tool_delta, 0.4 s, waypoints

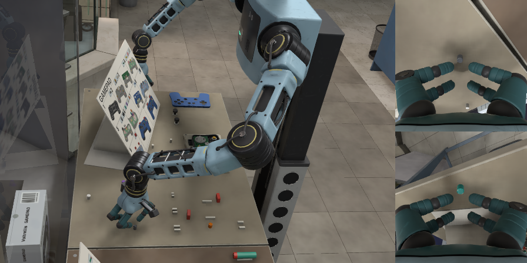R -126 1053 1687, -5 97 -24, 98 0 -21, 22, tips 19 -19 109, 19 19 109, -19 19 109, -19 -19 109. L -67 1054 990, -8 99 7, -68 0 -73, 20, tips 19 18 109, 19 -18 109, -19 -18 109, -19 18 109. Base. Camera 1069, 7 58 81, 99 -12 0

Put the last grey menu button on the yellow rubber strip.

R500500500500500500501t500500500i500500500m500500500r500501501 L504497518500500500499t500500500i500500500m500500500r500500500
